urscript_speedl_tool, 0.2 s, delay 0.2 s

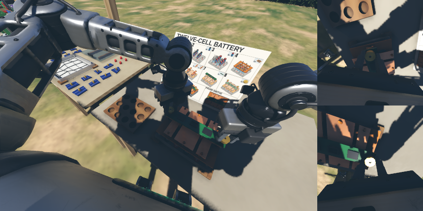R 210 323 133, 0 100 0, 100 0 -9, 29. L 46 322 247, 0 100 0, 89 0 47, 29. Base. Head 16 50. Camera 447, 0 77 64, 100 0 0

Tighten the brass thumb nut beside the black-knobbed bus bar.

speedl(in_tool([0.000, 0.000, 0.000, 0.00, 0.00, 1.96]), a=5) # right
rq_move(215) # right
speedl(in_tool([0.000, 0.000, 0.000, -0.02, 0.00, 1.96]), a=5) # left
rq_move(215) # left
set_base([0.000, 0.000, 0.00])
set_head([0.00, 0.00])
